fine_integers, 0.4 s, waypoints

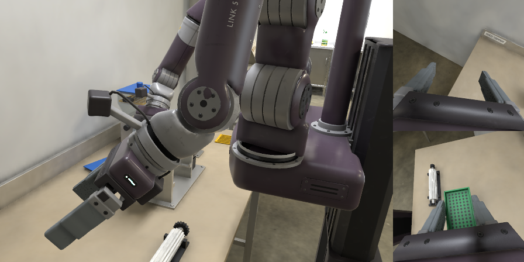R 395 27 204, -1 64 -77, 100 0 -1, 56. L 276 470 314, 70 26 -67, 34 -94 -1, 94. Base. Camera 21 789 570, 27 -90 -34, -95 -31 6
39523,2700,20368,-18129,-18117,-6492,5587,27601,46989,31432,-27040,-4694,-12005,9400,0,0,0

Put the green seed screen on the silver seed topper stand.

39372,2275,20446,-18110,-18107,-6523,4604,27437,46526,31666,-26991,-4602,-12101,9400,-2785,-7055,-41
